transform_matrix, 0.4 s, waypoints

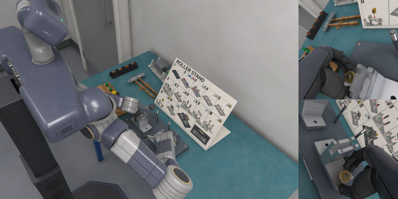R 402 -206 57, 0 -1 -100, 81 58 0, 34, tips 15 22 124, 23 71 125, 6 71 125, -10 41 65, -22 39 59. L 402 48 52, 0 0 -100, -64 -77 0, 33, tips 15 -23 125, 24 -71 125, 6 -71 125, -10 -41 65, -21 -39 59. Base. Camera -109 -733 1130, 42 56 -71, 79 -61 0
right matrix: -0.580 0.815 0.000 0.402 0.815 0.580 -0.005 -0.206 -0.005 -0.003 -1.000 0.057; gripper: 0.034; thumb: 0.015 0.022 0.124; index: 0.023 0.071 0.125; middle: 0.006 0.071 0.125; ring: -0.010 0.041 0.065; little: -0.022 0.039 0.059
left matrix: 0.766 -0.642 -0.002 0.402 -0.642 -0.766 -0.002 0.048 -0.001 0.003 -1.000 0.052; gripper: 0.033; thumb: 0.015 -0.023 0.125; index: 0.024 -0.071 0.125; middle: 0.006 -0.071 0.125; ring: -0.010 -0.041 0.065; little: -0.021 -0.039 0.059
base: 0.000 0.000 0.000

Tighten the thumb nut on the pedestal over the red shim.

right matrix: -0.577 0.817 0.000 0.400 0.817 0.577 -0.002 -0.205 -0.002 -0.002 -1.000 0.058; gripper: 0.031; thumb: 0.015 0.024 0.124; index: 0.023 0.069 0.125; middle: 0.006 0.069 0.125; ring: -0.010 0.040 0.066; little: -0.021 0.039 0.059
left matrix: 0.763 -0.646 -0.003 0.400 -0.646 -0.763 -0.002 0.049 -0.001 0.004 -1.000 0.052; gripper: 0.031; thumb: 0.015 -0.026 0.125; index: 0.024 -0.068 0.125; middle: 0.006 -0.068 0.125; ring: -0.010 -0.040 0.066; little: -0.022 -0.039 0.058
